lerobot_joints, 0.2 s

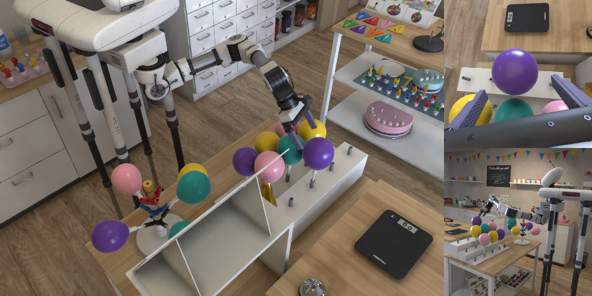R joints -63 101 77 100 101 76 133, 851 116 1133, 56 5 -82, 12 -99 2, 110. Torso joints 686. Base. Camera 1250 -767 2004, -47 54 -70, 78 63 -5
{"j1.pos": -63.2, "j2.pos": 100.5, "j3.pos": 76.8, "j4.pos": 99.6, "j5.pos": 101.1, "j6.pos": 75.9, "j7.pos": 133.2, "grip.pos": 100, "t1.pos": 685.9, "forward.pos": 0.0, "left.pos": 0.0, "turn_left.pos": 0.0}

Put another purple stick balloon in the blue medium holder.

{"j1.pos": -63.4, "j2.pos": 100.2, "j3.pos": 77.4, "j4.pos": 99.6, "j5.pos": 102.6, "j6.pos": 74.7, "j7.pos": 133.5, "grip.pos": 100, "t1.pos": 686.0, "forward.pos": 0.0, "left.pos": 0.1, "turn_left.pos": 0.0}
